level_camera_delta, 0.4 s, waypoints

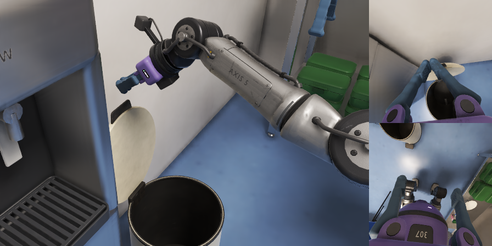R 307 254 726, 0 100 0, 51 0 86, 100. L -113 371 637, -69 64 33, 44 0 90, 0. Camera 1050, 2 59 81, 100 -3 0

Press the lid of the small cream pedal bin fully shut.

R500500500 L485510510
